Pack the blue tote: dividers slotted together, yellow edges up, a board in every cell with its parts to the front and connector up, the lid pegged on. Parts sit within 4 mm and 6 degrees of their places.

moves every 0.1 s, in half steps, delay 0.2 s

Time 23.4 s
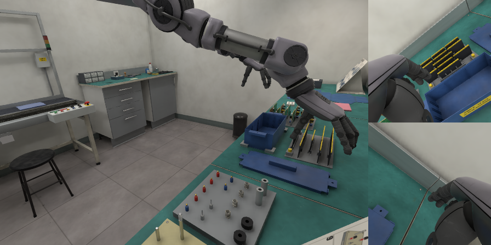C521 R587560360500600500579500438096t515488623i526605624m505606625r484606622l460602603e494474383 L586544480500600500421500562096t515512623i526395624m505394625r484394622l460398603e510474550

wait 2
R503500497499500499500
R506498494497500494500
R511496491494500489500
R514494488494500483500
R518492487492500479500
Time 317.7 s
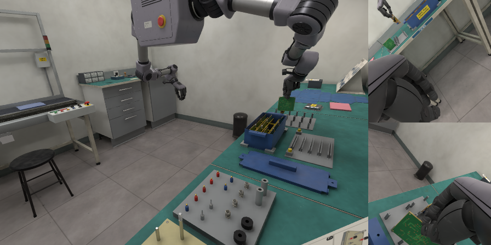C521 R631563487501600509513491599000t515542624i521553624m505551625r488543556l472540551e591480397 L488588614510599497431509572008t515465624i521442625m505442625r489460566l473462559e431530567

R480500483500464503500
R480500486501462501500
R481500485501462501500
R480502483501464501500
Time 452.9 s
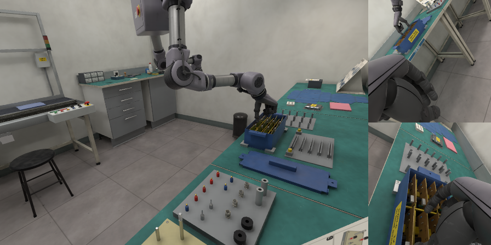C521 R591581461501600500588499548032t515514624i523578625m505544574r489540566l473538559e493521427 L531573617508599493471509595008t515465624i521442625m505442625r489460566l473462559e458515601

R497508503
R499510501
R499510501
R500508500500498500500
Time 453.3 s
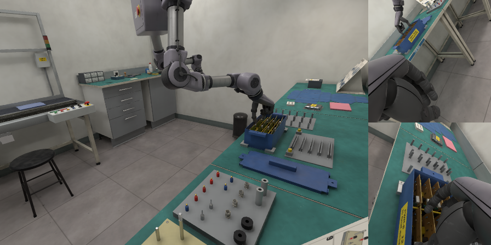C521 R589582463501600500589499546032t515514624i523578625m505544574r489540566l473538559e491521429 L531573617508599493471509595008t515465624i521442625m505442625r489460566l473462559e458515601

R500504500500496500500
R500502500500494500500
R501500499500492500500
R501500499500492500500
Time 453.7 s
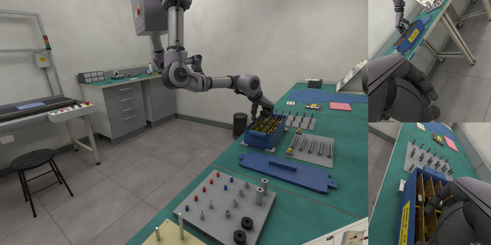C521 R589584463501600500588499547031t515515624i523578625m505544574r489540566l473538559e491522430 L531573617508599493471509595008t515465624i521442625m505442625r489460566l473462559e458515601

R501500499500492500500
R500500500500492500500
R500500500500494500500
hold
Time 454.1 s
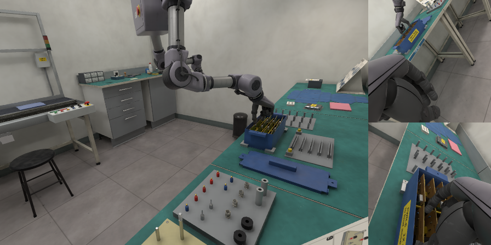C521 R589584463501600500585499552032t515514624i523578625m505544574r489540566l473538559e492521428 L531573617508599493471509595008t515465624i521442625m505442625r489460566l473462559e458515601

hold
hold
R501498499
R501496499
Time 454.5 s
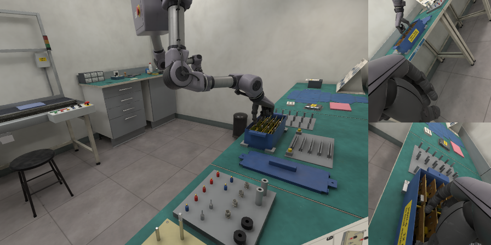C521 R589584463501600500584499554032t515514624i523578625m505544574r489540566l473538559e493521428 L531573617508599493471509595008t515465624i521442625m505442625r489460566l473462559e458515601

R501494499500502500500
R500492500500504500500
R499490499500504500500
R497490494
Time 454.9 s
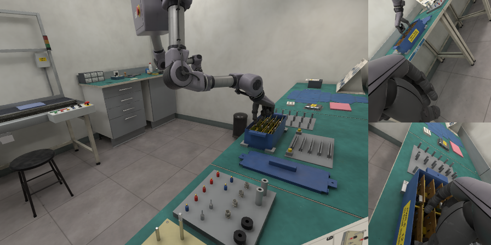C521 R589583463501600500584499553032t515514624i523578625m505544574r489540566l473538559e493521427 L531573617508599493471509595008t515465624i521442625m505442625r489460566l473462559e458515601

R494492486
R491496472499498501500
R486500459499494501500
R483500454499492501500
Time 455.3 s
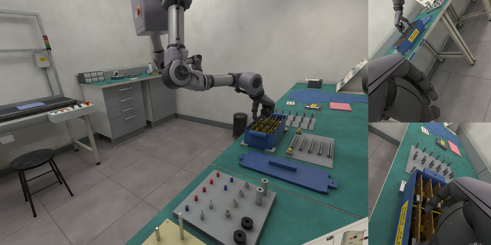C521 R588581461501600500585499552032t515514624i523578625m505544574r489540566l473538559e492520425 L531573617508599493471509595008t515465624i521442625m505442625r489460566l473462559e458515601

R483500454500492503500
R485500455500492503500
R486500456499492501500
R485500458499492501500
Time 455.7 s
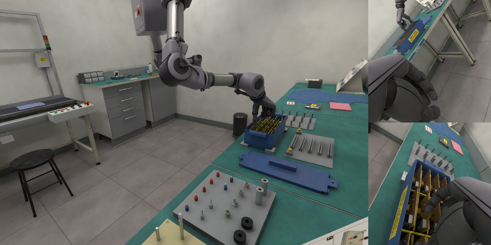C521 R585581451499600499582501557032t515514624i523578625m505544574r489540566l473538559e491515414 L531573617508599493471509595008t515465624i521442625m505442625r489460566l473462559e458515601

R485500461499492501500
R489500468
R494502478500496500500
hold
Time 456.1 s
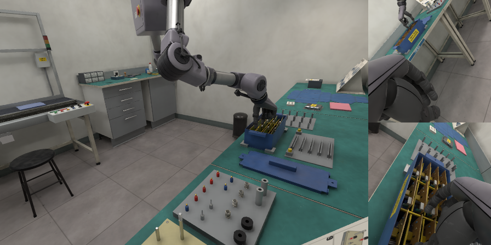C521 R582581443498600498579502561032t515514624i523578625m505544574r489540566l473538559e492508403 L531573617508599493471509595008t515465624i521442625m505442625r489460566l473462559e458515601

hold
R500500500
hold
hold
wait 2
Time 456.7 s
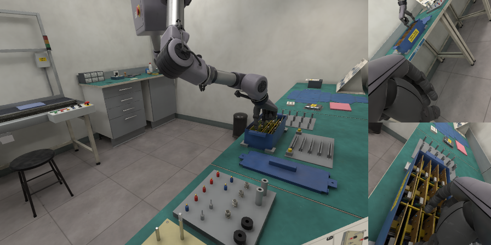C521 R582582441499600498578502562032t515514624i523578625m505544574r489540566l473538559e493505400 L531573617508599493471509595008t515465624i521442625m505442625r489460566l473462559e458515601

R497502500
R497504500
R499506499
R500506500
R500506500
hold
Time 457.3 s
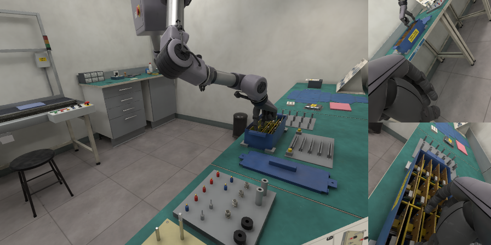C521 R581582441499600498578502562032t515514624i523578625m505544574r489540566l473538559e492506400 L531573617508599493471509595008t515465624i521442625m505442625r489460566l473462559e458515601

R499504499500498500500
R499506499
R499506499500496500500
R499506499500496500500
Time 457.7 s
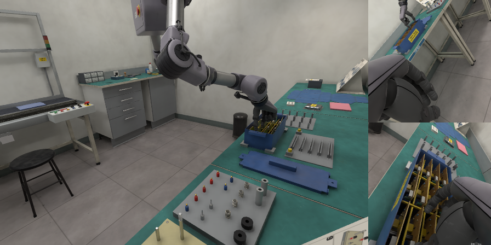C521 R582583441499600498578502563032t515514624i523578625m505544574r489540566l473538559e492506401 L531573617508599493471509595008t515465624i521442625m505442625r489460566l473462559e458515601

R499506499500496500500t499501500
R499506499500494500500
R499506499500494500500
R500506497500494500500
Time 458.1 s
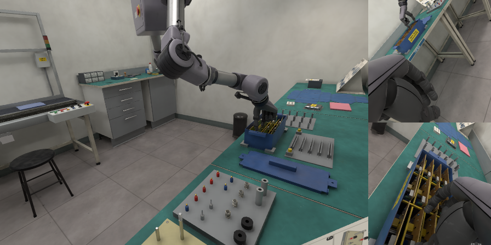C521 R582583441498600498576503565032t515514624i523578625m505544574r489540566l473538559e493506401 L531573617508599493471509595008t515465624i521442625m505442625r489460566l473462559e458515601

hold
R499506499501496499500t500501501
Ri500500501
hold
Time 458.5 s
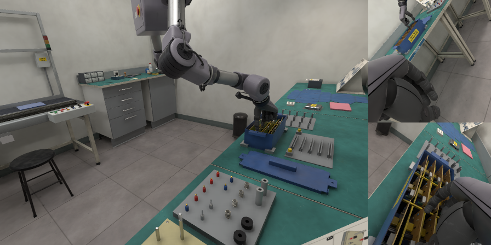C521 R582583441498600498574503567032t515514624i523578625m505544574r489540566l473538559e494505400 L531573617508599493471509595008t515465624i521442625m505442625r489460566l473462559e458515601

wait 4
R497506500i500500499
Rt501500499
R499504499i500501499
R499502499
R501500499
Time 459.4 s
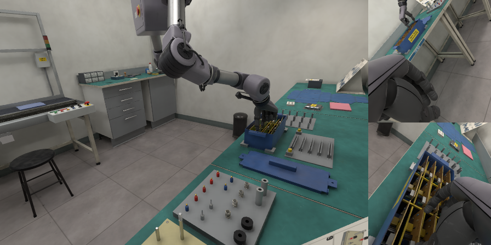C521 R582583441499600498573503568031t515515625i523578625m505544574r489540566l473538559e494505400 L531573617508599493471509595008t515465624i521442625m505442625r489460566l473462559e458515601

R500496500
R500492500i500499500
R500490500
R503492497500502500500
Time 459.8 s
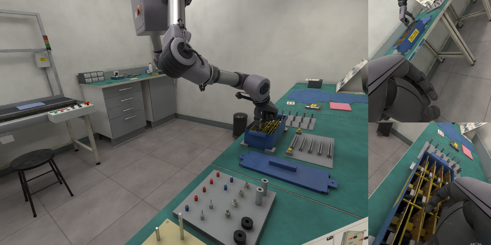C521 R582583441499600498573502568032t515515624i523579625m505544574r489540566l473538559e495505399 L531573617508599493471509595008t515465624i521442625m505442625r489460566l473462559e458515601

R508494494500510500500
R511498491501520499500
R513500490503526497500
R511504488501526499500
